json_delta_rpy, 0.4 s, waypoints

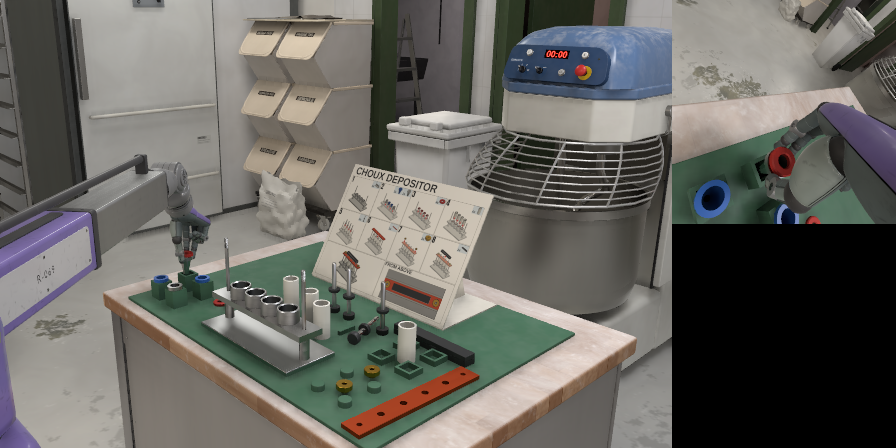R 718 565 994, -8 -5 -100, 82 56 -9, 27, tips 15 26 121, 24 69 123, 7 68 123, -8 29 64, -18 30 57. Base. Camera -67 -809 1550, 65 70 -30, 74 -68 0

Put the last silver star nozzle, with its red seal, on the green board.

{"arm": {"position": {"x": 0.5, "y": 0.6, "z": -28.3}, "rotation": {"roll": -0.1, "pitch": 0.1, "yaw": 0.0}, "grip": 0.13, "thumb": {"thumb_x": 0.0, "thumb_y": 10.0, "thumb_z": -3.0}, "index": {"index_x": -1.0, "index_y": -5.0, "index_z": -1.0}, "middle": {"middle_x": -1.0, "middle_y": -7.0, "middle_z": -3.0}, "ring": {"ring_x": -0.3, "ring_y": 0.2, "ring_z": -1.4}, "little": {"little_x": 1.0, "little_y": 1.0, "little_z": 0.0}}, "base": {"forward": 0.2, "left": 0.1, "turn_left": 0.0}}
